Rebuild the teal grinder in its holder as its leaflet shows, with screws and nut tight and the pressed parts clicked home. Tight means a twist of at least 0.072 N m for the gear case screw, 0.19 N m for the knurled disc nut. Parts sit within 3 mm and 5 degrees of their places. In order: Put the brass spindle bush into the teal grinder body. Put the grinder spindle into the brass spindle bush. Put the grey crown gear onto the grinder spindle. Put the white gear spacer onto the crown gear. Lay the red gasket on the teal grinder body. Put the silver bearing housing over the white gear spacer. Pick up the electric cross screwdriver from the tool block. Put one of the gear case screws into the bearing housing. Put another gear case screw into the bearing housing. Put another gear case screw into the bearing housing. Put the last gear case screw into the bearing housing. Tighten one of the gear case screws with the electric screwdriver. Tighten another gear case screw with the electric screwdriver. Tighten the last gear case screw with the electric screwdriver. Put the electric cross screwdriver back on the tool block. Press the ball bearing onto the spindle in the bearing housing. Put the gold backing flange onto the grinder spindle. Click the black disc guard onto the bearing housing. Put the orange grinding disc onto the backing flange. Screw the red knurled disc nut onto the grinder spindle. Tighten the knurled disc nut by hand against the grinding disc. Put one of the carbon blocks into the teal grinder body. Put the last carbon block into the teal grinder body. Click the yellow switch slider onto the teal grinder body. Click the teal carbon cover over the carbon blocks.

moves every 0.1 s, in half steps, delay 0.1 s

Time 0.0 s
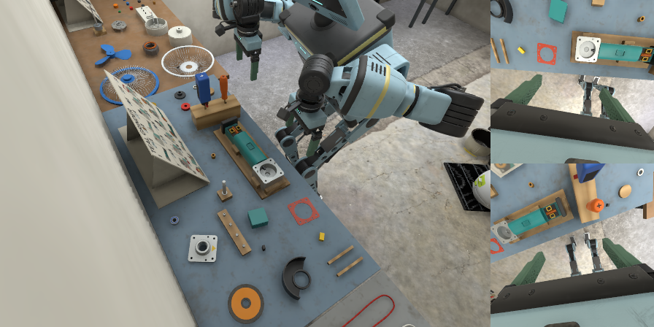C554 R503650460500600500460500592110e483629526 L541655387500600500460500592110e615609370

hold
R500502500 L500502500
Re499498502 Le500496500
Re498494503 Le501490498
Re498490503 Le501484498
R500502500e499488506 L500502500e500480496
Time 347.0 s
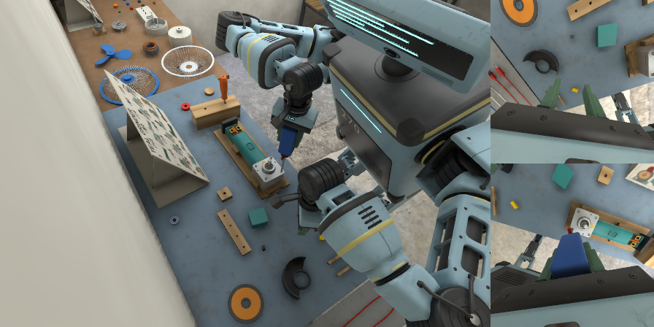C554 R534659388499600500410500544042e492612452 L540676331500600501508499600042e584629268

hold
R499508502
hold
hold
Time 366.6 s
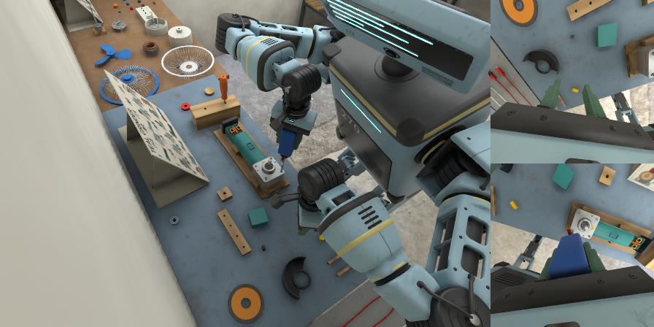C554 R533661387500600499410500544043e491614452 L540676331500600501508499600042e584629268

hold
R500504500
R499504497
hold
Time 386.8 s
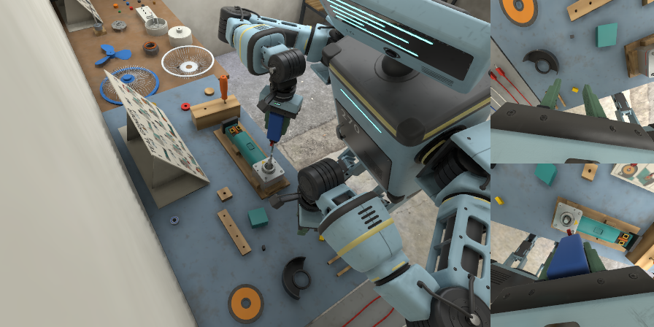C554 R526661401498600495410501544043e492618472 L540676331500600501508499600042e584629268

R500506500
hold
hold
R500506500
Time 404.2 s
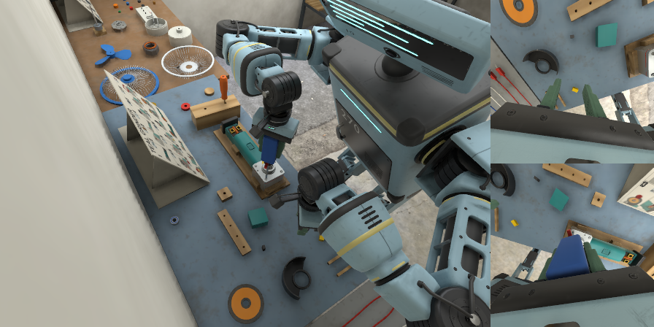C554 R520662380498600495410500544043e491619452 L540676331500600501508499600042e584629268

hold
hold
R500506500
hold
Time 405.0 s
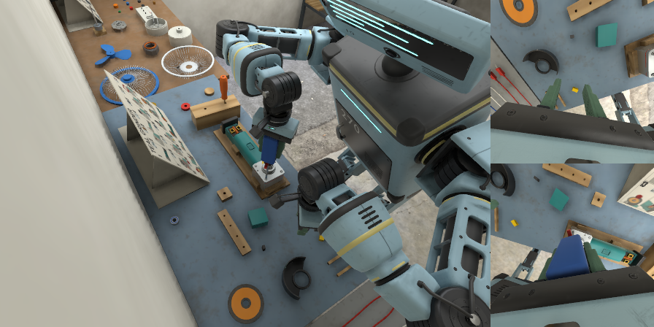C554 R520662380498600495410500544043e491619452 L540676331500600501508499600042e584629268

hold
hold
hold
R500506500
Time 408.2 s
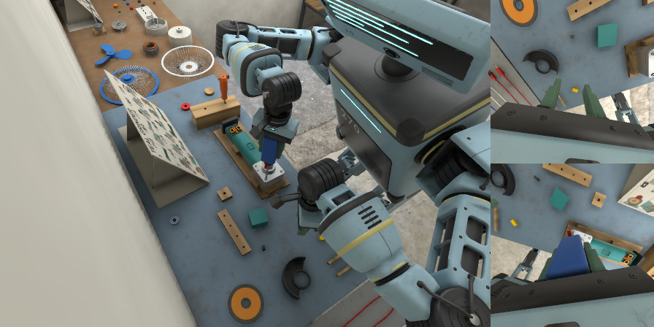C554 R520662380497600495410500543043e491619452 L540676331500600501508499600042e584629268

R500482500
R500482500
R500486500
R500490500
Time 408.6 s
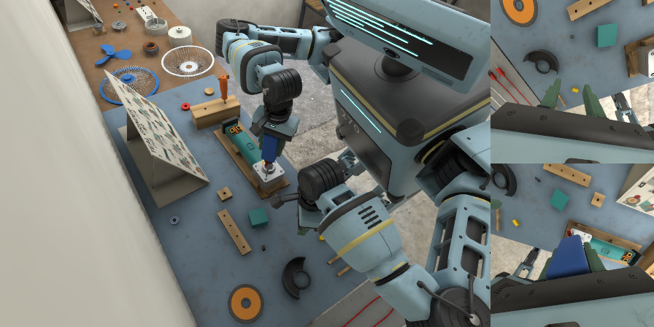C554 R520659380498600495410500544043e491618452 L540676331500600501508499600042e584628268

R500492500
hold
hold
hold
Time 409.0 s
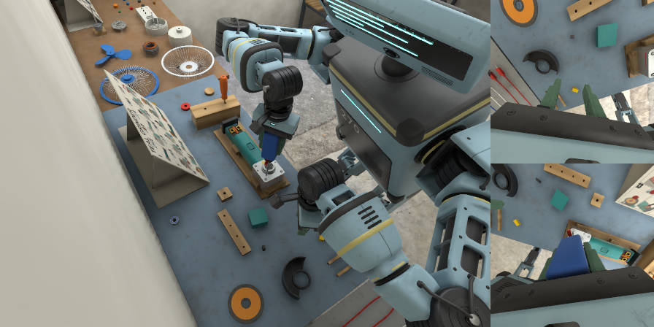C554 R520658380498600495410500544043e491617452 L540676331500600501508499600042e584628268

R500494500
R497488501
R492480502
R488474505
R482472508
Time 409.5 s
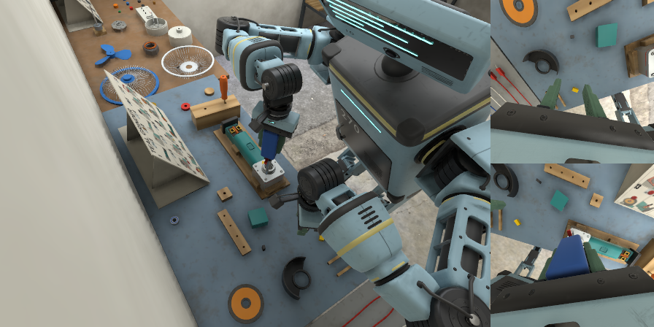C554 R520656380498600495410500544043e491616452 L540676331500600501508499600042e584629268

R478472511
R478476511
R478480511
R483486509
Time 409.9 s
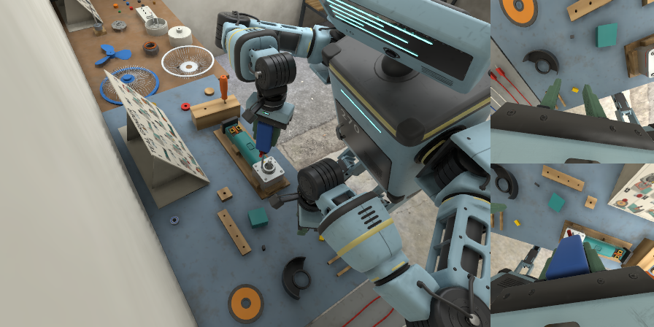C554 R515650382498600495410500544043e491614455 L540676331500600501508499600042e584629268

R490490506
hold
hold
hold
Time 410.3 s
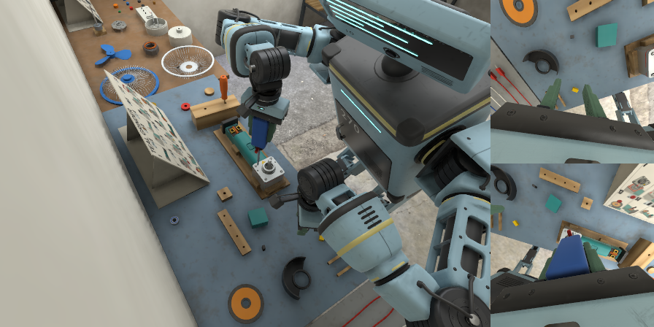C554 R513648383498600495410500544043e491613457 L540676331500600501508499600042e584629268

B500499500
B501495500
B502489500
B502484500
B503479500
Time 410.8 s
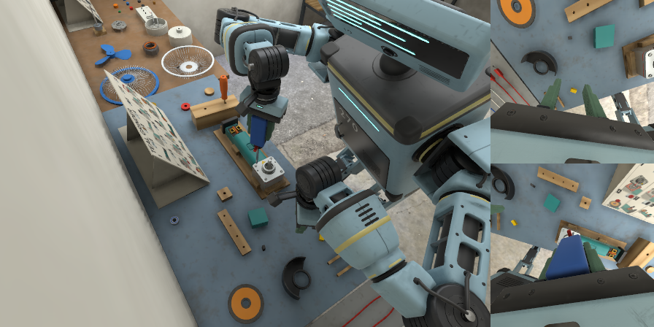C554 R511648385498600495410500544043e490613459 L538676333500600501508499600042e583629270

B503474500
B504471500
B505468500
B505465500
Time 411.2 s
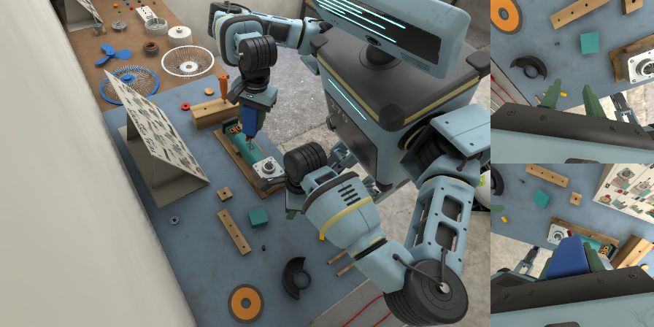C554 R505648395498600495410500544043e485613468 L532676344500600501508499600042e577629279

B505464500
B505464500
B505464500
B505465500
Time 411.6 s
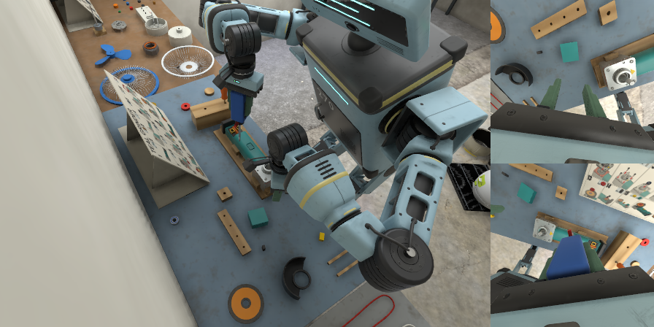C554 R498649408498600495410500544041e477613481 L525676356500600501508499600042e569629292

B504467500
B504471500
B504474500
B503478500
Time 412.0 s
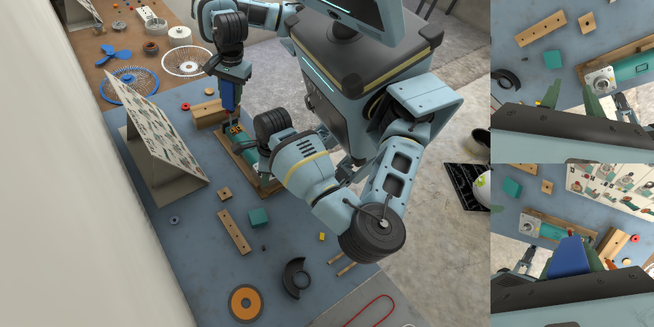C554 R490649421498600495410500544042e469613493 L517676369500600500508500600042e562629305

B502483500
B502489500
B501494500
hold
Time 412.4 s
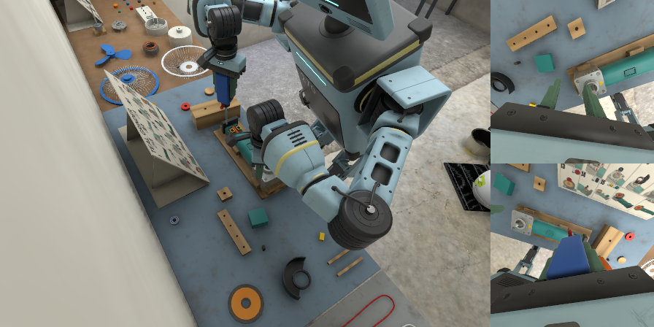C554 R486649427498600495410500544042e465613500 L513676375500600500508500600042e557629311

hold
hold
hold
hold
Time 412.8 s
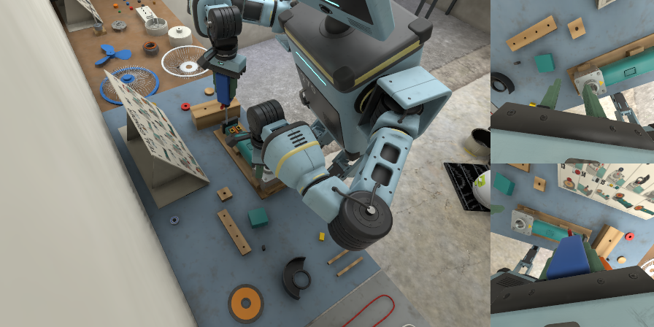C554 R486649427498600495410500544042e465613500 L513676375500600501508499600042e557629312

R497498505500496500500 L492502498500498500500
R494498510500492500500 L485504494500496500500
R488498521500488500500 L473506487500492500500
R482498531500482500500e503494540 L460508482500488500500
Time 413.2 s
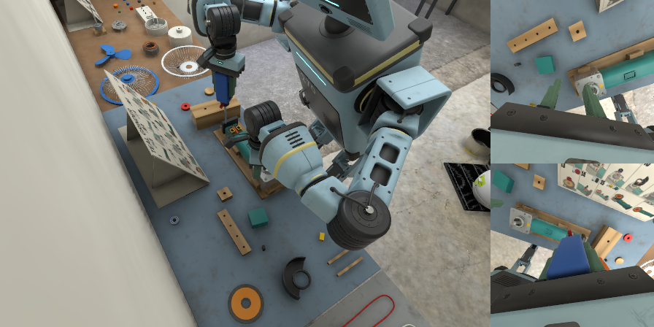C554 R485649428498600495408500540042e465613502 L511677374500600501506499600042e557629312

R474500543500474500500e506488558 L445510476500484500500
R468502549500470500500 L434512470500480500500
R465502554500466500500 L427516466500480500500
R462500555500466500500 L426520465499480502500
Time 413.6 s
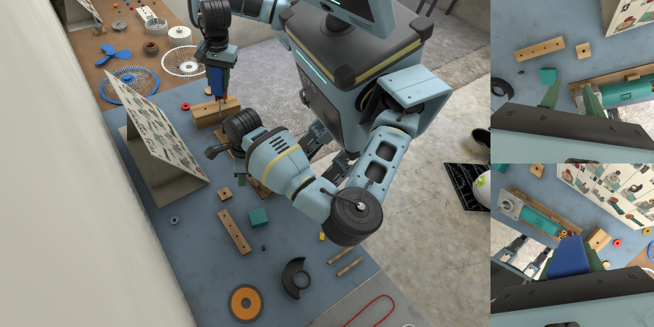C554 R480649438499600494402500521042e466613512 L498679368500600501493499600042e554629314

R461500554500466500500 L425516467499478502500
R464504551500464500500 L425514467499478502500
R466508548500464500500 L425514467499478502500
R470510545500466500500 L427514466500478500500
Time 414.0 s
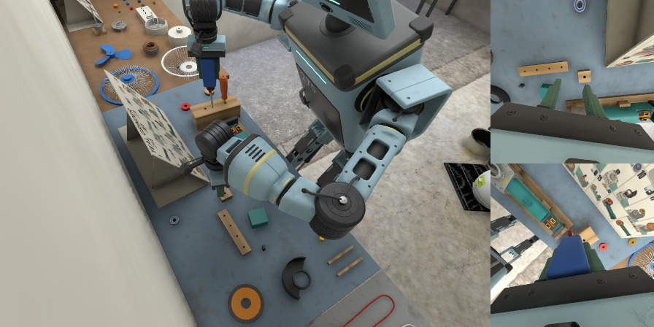C554 R472650449501600494400501494042e468617525 L482683361500600501477499597042e548631318

R476512544499466502500e515510543 L427518466500478500500
R480514539499466502500 L428522469499480502500
R481516533500470500500 L431530473499482502500
R482516529500476500500 L433534476499484502500
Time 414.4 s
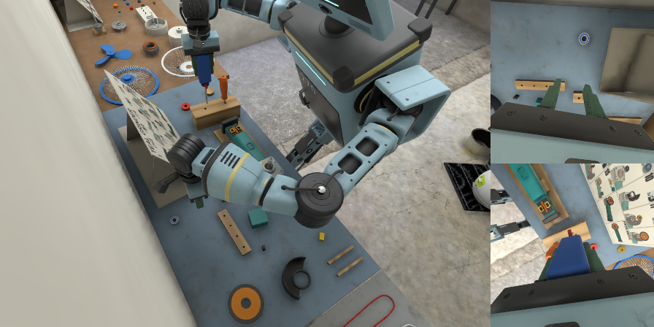C554 R466653458502600494405500469042e471621534 L466687354500600501462499593042e539633325

R487520518502482501500 L436542483499484502500
R493522512502486501500 L440544489499486502500
R497520505 L449544492499490502500
R499516502 L460540494499492502500
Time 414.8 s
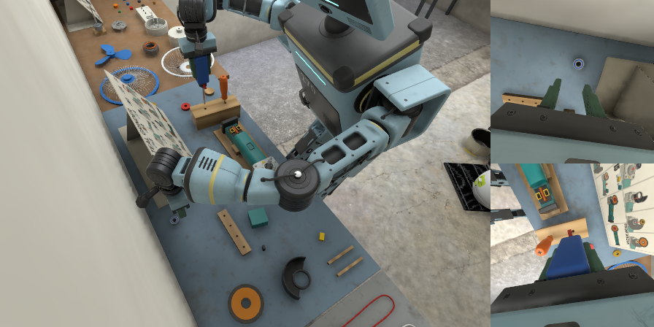C554 R464658462503600495409500458042e473623538 L453696350501600501452500588042e530636336

R500510500 L474536497
R500504500 L484532500
R503500499 L491524500
L497518501
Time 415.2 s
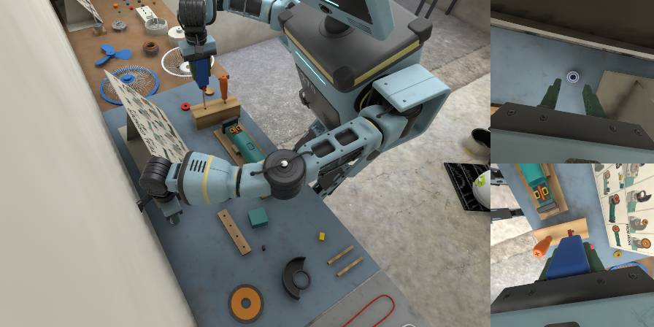C554 R464660462502600495409500458042e473625538 L448704350500600501450499586042e525640346

L500514500
R500498500 L499508502
L497502501
hold
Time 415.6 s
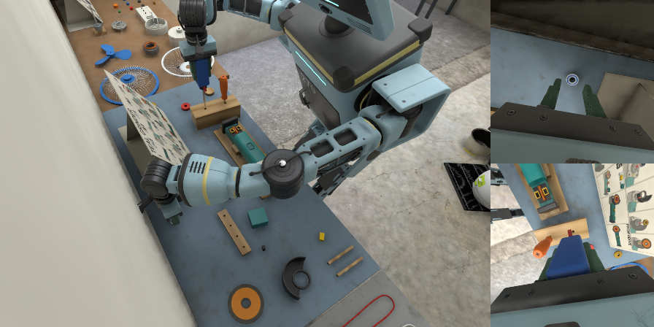C554 R464660462503600495409500458042e473625538 L448706350500600500450500586042e524641347

L500500500
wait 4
R500500500 L501502498
R500504500 L501504498
R500508500 L500506500
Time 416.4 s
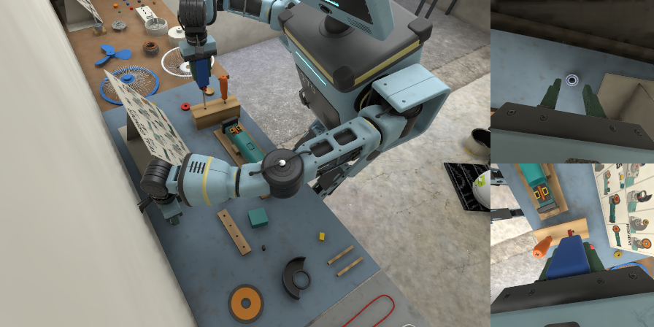C554 R464661462502600495409500458042e473625538 L448707349500600500450500586042e524641347

R500508500 L498508499
R500510500 L498508499
R500510500 L500508500
R500510500 L500510500
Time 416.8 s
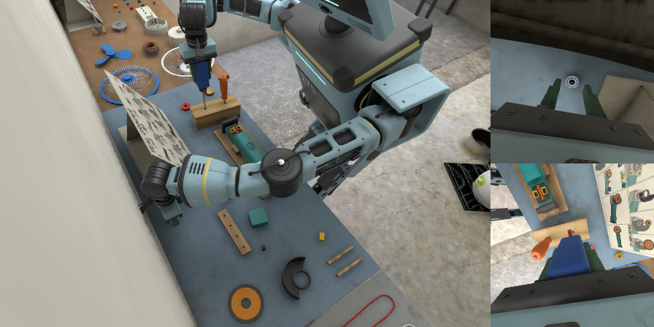C554 R464663462503600495409500458042e473626539 L447708349500600500450500586042e524642348

R500510500 L501512498
R500510500 L500510500
R500508500 L500510500
R501508503 L500510500
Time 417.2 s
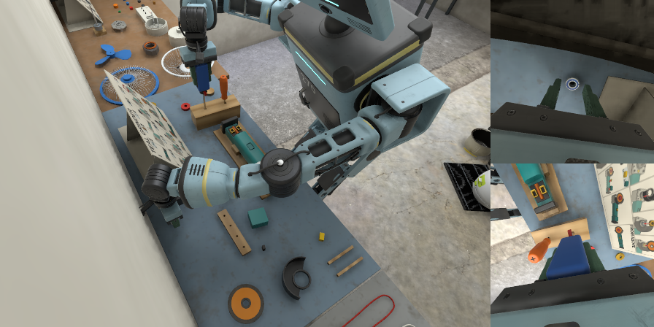C554 R464666462503600495409500458042e473627539 L447710349500600500450500586042e524643349

R501510503 L500512500
R502510501 L500510500
R500510500 L500508500
R500510500 L500506500
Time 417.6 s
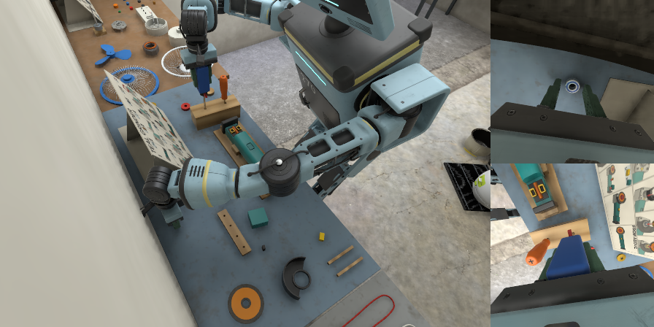C554 R464668462502600495409500458042e474628540 L447713349500600500450500586042e524644350

R500510500 L500504500
R500510500 L500502500
R500510500e503498504
R500510500
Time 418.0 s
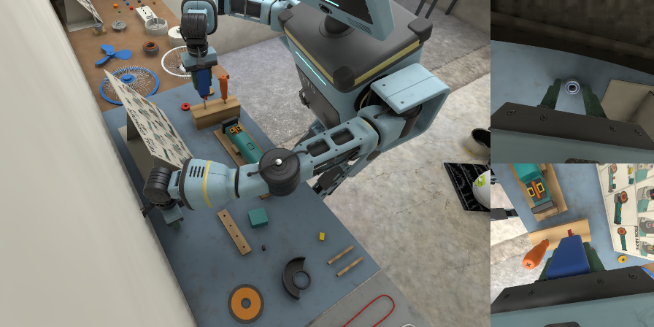C554 R464671462502600495409500458042e474629540 L447714349500600500450500586042e523645351

R500508500
R500510500
R500508500
R499510502
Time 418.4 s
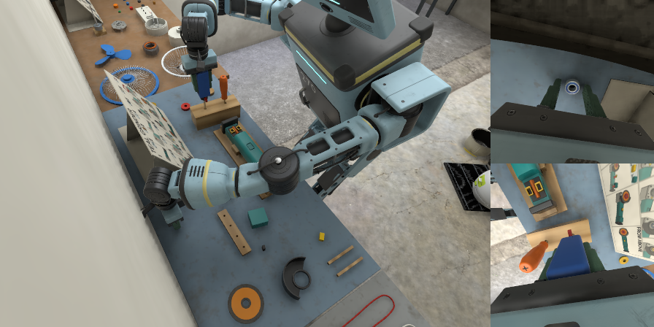C554 R464673462503600495409500458042e474629540 L447714349500600500450500587042e523644351

R499510502
R499510502
R500510500
R499510502
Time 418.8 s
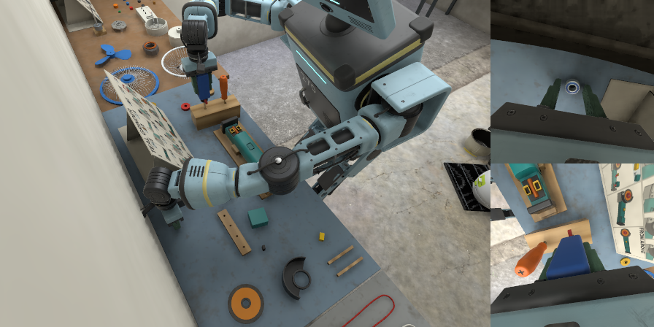C554 R463676462503600494409500458042e474631540 L447714349500600500450500586042e523644351

R499510502
R499510502
R502510501
R502510501
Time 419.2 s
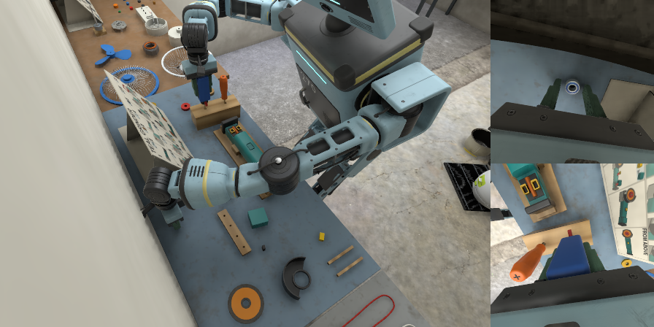C554 R463678462503600494409500458042e475632541 L447714349500600500450500586042e523644351

R502508501
R500508500
R500498500
hold
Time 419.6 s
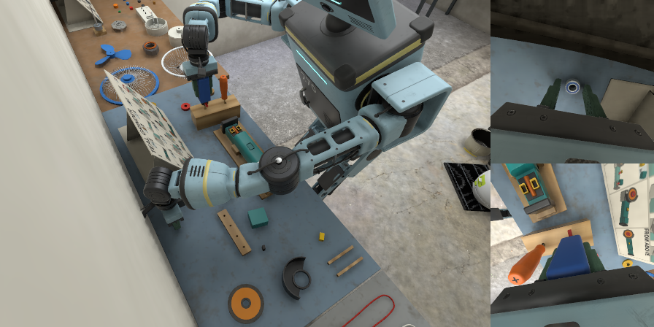C554 R464679462503600494409500458042e475632541 L448714349500600500450500586042e523644351

hold
hold
hold
hold
R499500502500500500514 L500500500500500500492
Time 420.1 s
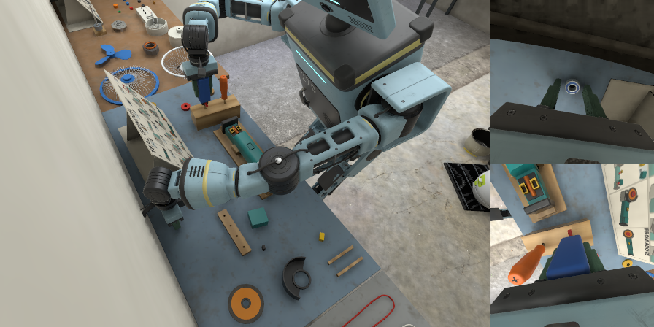C554 R464679462502600494409500458042e474632541 L447714349500600500450500586042e523644351

R499500502500500500508
hold
hold
R501500498500500500514 L498500499500500500485
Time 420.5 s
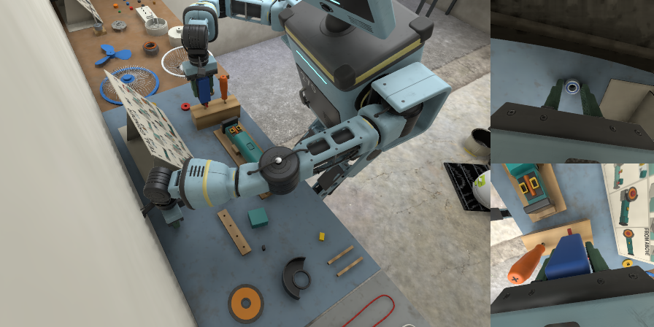C554 R463679462503600494409500458050e475632541 L447714349500600500450500586034e523644351

hold
L500500500
hold
hold
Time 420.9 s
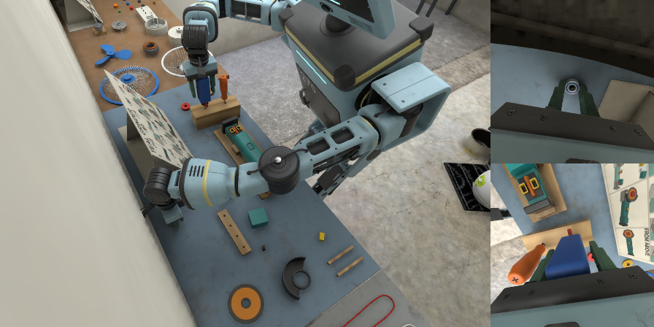C554 R464679462503600494409500458064e475632541 L447714349500600500450500586026e523644352

L500500500500500500490
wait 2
R500490500 L500496500
R499478502 L501490498
R499460502 L503480499
R499444502 L504470500
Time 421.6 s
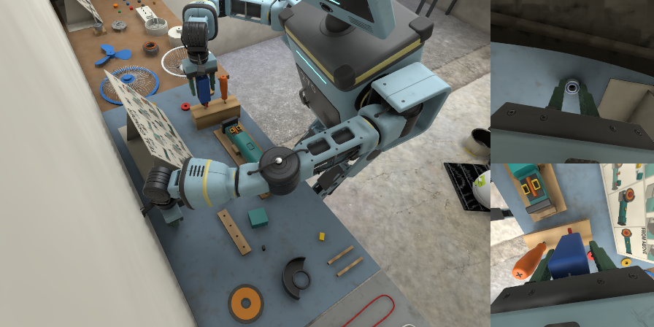C554 R463676462503600494409500458064e474632541 L447712349500600500450500586026e523644351

R496428503 L509456500
R487426507500502500503 L515446502
R473438515502506501500 L528442507
R461458524503510499493 L539442513
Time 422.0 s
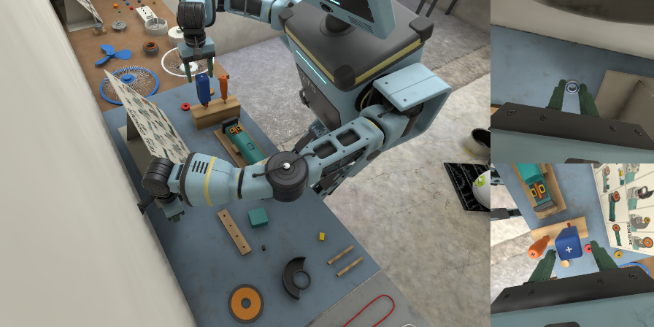C554 R461661463502600494409499459067e474626540 L450702349499600500450500586026e526640344

R449482533504514500500 L553442516
R436498540505518503500e507492513 L562442521
R429506545505518503500 L568448527
R429510545504520500496 L572454531
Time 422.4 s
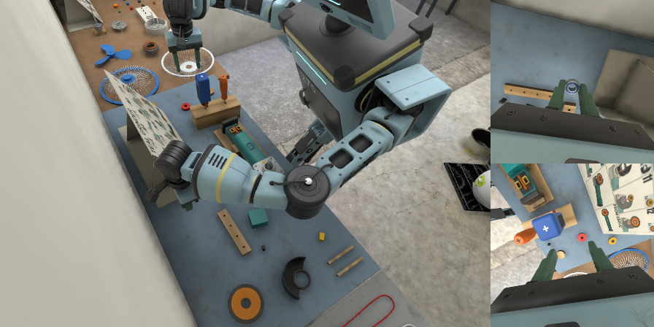C554 R449658471501600497405500469060e475624541 L462690353499600500450500587026e534635331

R431520541504520500500 L575464538
R429530536503520502500 L577476543
R430540527503520504500 L578482548
R432548519502518501500 L582484550
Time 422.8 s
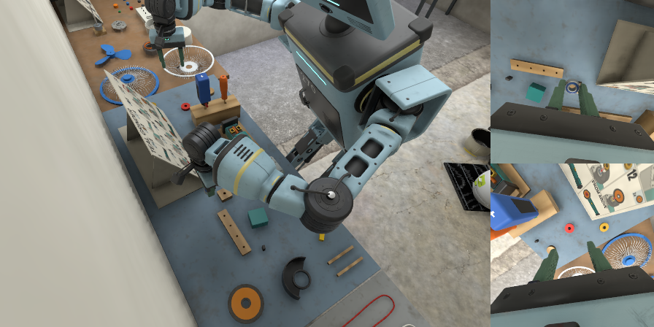C554 R434663479501600499401501484056e475625542 L478683362499600500450500586026e543633322

R433552513502518501500 L584486551
R434554511501518503500 L582486550
R435558509499518502500e489512475 L581486548
R438558509499518502500 L578488546
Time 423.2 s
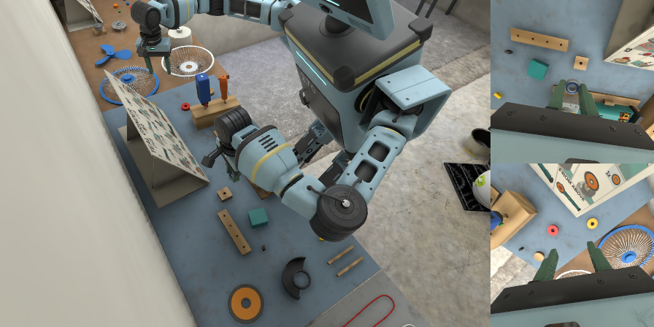C554 R420674483501600500400501497056e473629538 L496680372499600500450500586026e549632317

R442564504499514502500 L571490545e507492495
R451572498502510501500 L563494540
R458574493502506501500 L556498536
R469572490 L549502532
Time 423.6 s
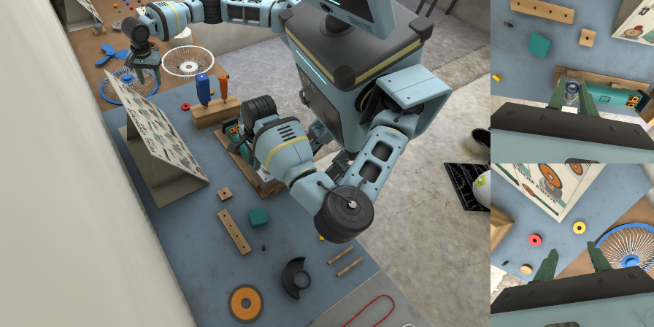C554 R409686484501600500400501507056e470633531 L509678380499600500450500586026e551631316

R481564489 L543502529
R490554490499500502500 L540504527
R494540494 L533508523
R497530498 L527510517
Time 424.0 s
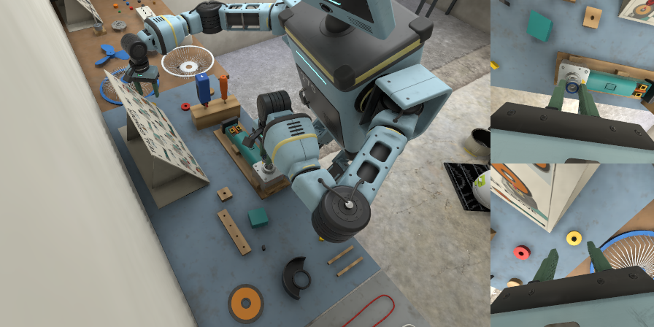C554 R404701482501600500400501508056e468639524 L520679387499600500450500587026e550632316

R498518499 L518512513
R499510497 L509512508
R499504497 L504508505
R501502498 L502504501
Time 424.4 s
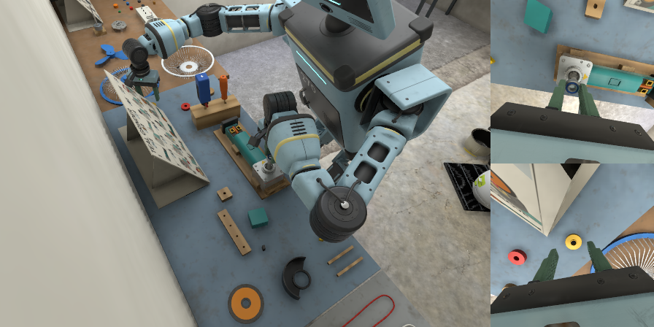C554 R404705481500600500400500508056e468641523 L523681390500600500450500586026e549634317

L500502500
hold
hold
R500504500
R499510502 L499502502
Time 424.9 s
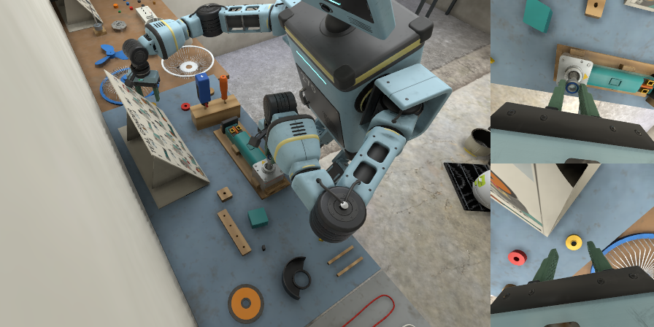C554 R404705481500600500400500508056e468641523 L523681390500600500450500586026e549634317

R496516503 L498504503
R496522503
R499524502 L497504501
R501524503 L497504501
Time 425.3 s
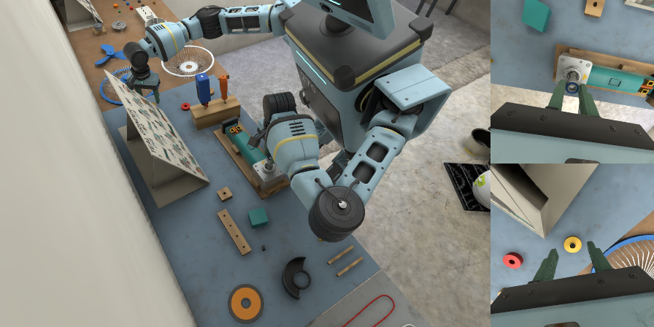C554 R404709482500600500400500508056e468643522 L523682390500600500450500586026e549634318

R499518502 L498504503
R499516502 L501504503
R499514502 L502504501
R499514502
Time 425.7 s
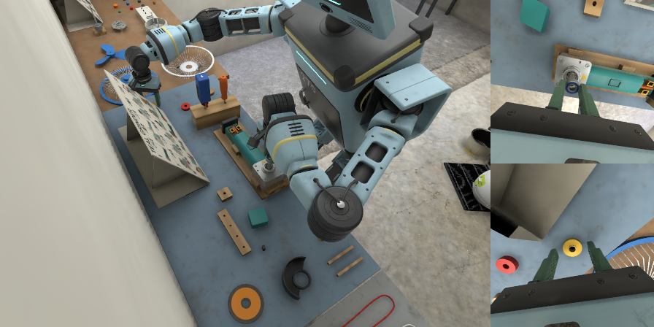C554 R404713482500600500400500508056e469645521 L523683391500600500450500586026e548635318

R498510499
R500506500
hold
R500500500
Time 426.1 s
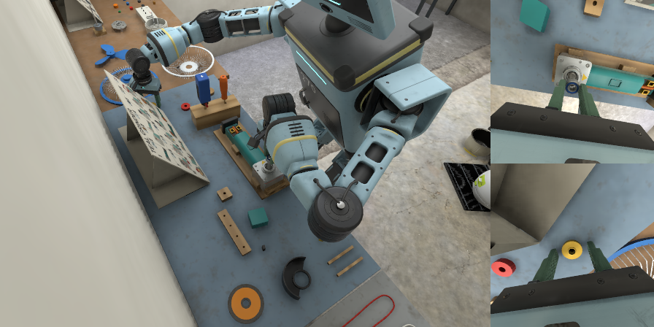C554 R403715482500600500400500508056e469646520 L523683391500600500450500586026e548635318

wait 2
L500502500
hold
L501504498
L499506497
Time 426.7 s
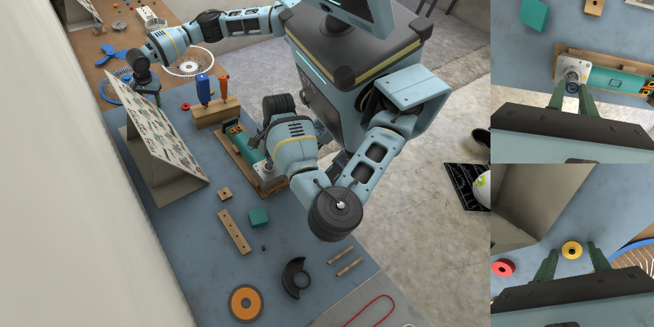C554 R403715482500600500400500508056e469646520 L523683391500600500450500586026e548635318

L498508499
L498510499
L500510500
L500508500
